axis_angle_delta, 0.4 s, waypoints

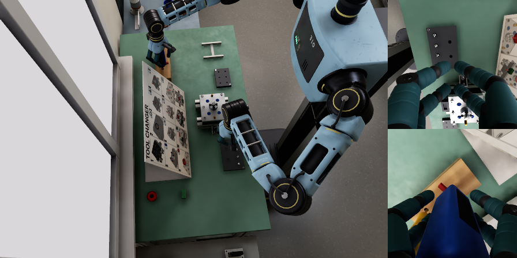R 587 -281 993, 0 0 -100, 64 76 0, 46, tips 19 -31 131, 19 31 131, -19 31 131, -19 -31 131. L 340 146 1034, 0 1 -100, 100 -7 0, 3, tips 19 10 131, 19 -10 131, -19 -9 131, -19 10 131. Base. Camera 482 577 2106, -1 -41 -91, -100 8 -2

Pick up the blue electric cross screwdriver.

right position: 0.1 0.0 -0.8; gripper: 4.6; thumb: 0.0 0.0 0.0; index: 0.0 0.0 0.0; middle: 0.0 0.0 0.0; ring: 0.0 0.0 0.0
left position: 0.0 0.0 0.0; thumb: 0.0 0.0 -0.1; index: 0.0 0.1 0.0; middle: 0.0 0.0 0.0; ring: 0.0 0.0 0.0
base: 0.0 0.0 0.0
